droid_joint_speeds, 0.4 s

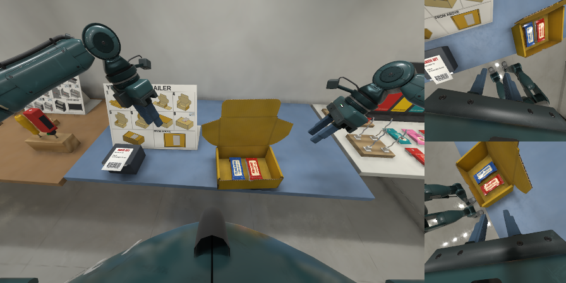R joints 86 69 -83 91 112 -82 -50, 472 -330 230, 4 44 -90, 94 -31 -11, 36. L joints 88 46 -72 97 100 -95 21, 477 177 282, 0 -25 -97, -52 -82 22, 36. Torso joints 410. Base. Head 0 45. Camera 111 0 561, 71 0 -71, 0 -100 0

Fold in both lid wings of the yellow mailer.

[-0.02, -0.52, 0.04, -0.99, 0.23, -0.19, -0.93, 0.68, -0.02, -0.78, -0.12, -0.80, -0.20, 0.13, -1.63, 0.67, 0.000, 0.000, 0.000, 0.000, 0.00, 0.00]
